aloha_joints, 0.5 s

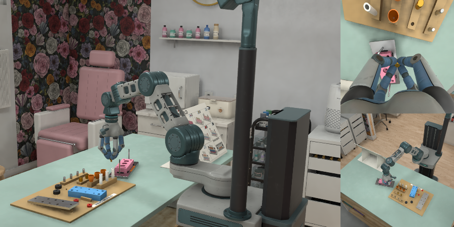R joints 0 14 35 83 0 62 15, 663 -115 938, 0 0 -100, 87 -49 1, 10, tips 0 -14 157, 14 0 157, 0 15 158, -15 0 157. Torso joints 593. Base. Camera -502 1385 1522, 49 -85 -20, -86 -50 3
[0.005, 0.252, 0.607, 1.441, 0.001, 1.088, 0.256, 0.06, 0.000, -0.014, 0.157, 0.014, 0.000, 0.157, 0.000, 0.015, 0.158, -0.015, 0.000, 0.157, 0.593, 0.000, 0.000, 0.000]

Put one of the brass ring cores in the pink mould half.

[0.132, 0.272, 0.674, 1.341, 0.008, 1.126, 0.128, 0.00, 0.000, -0.005, 0.153, 0.001, 0.000, 0.149, 0.000, -0.001, 0.149, -0.001, 0.000, 0.150, 0.593, 0.000, 0.000, 0.000]
